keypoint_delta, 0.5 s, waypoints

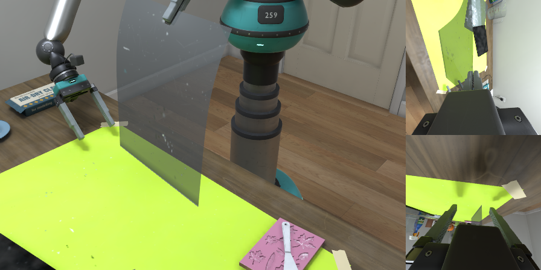R -266 603 954, 52 68 -52, 69 3 72, 79. L -62 291 872, -49 71 -50, -49 -70 -51, 2. Camera 643, 0 55 84, 100 0 0

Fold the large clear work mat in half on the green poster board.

R500500500500501500500500500 L459531461496494496491489490
